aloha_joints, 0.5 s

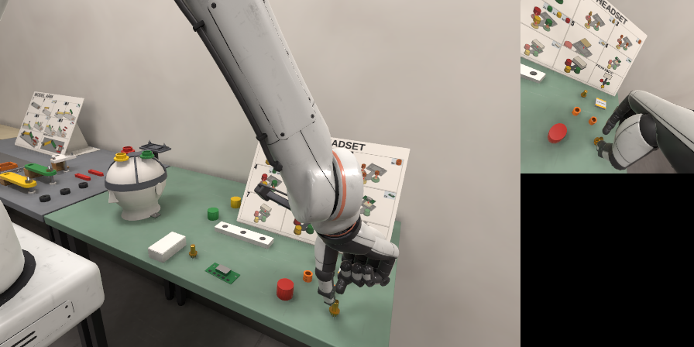R joints 57 29 120 81 25 -125, 433 -404 819, -1 1 -100, 94 -34 -1, 5, tips 22 46 175, 23 83 176, 9 62 103, -14 57 92, -30 56 83. Torso joints 531. Base. Camera -18 -454 1210, 84 41 -36, 45 -89 4
[1.003, 0.500, 2.097, 1.422, 0.434, -2.189, 0.04, 0.022, 0.046, 0.175, 0.023, 0.083, 0.176, 0.009, 0.062, 0.103, -0.014, 0.057, 0.092, -0.030, 0.056, 0.083, 0.531, 0.000, 0.000, 0.000]

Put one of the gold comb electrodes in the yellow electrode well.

[1.004, 0.497, 2.100, 1.438, 0.435, -2.206, 0.10, 0.021, 0.041, 0.177, 0.021, 0.091, 0.178, 0.009, 0.062, 0.106, -0.014, 0.057, 0.094, -0.030, 0.056, 0.085, 0.531, 0.000, 0.000, 0.000]
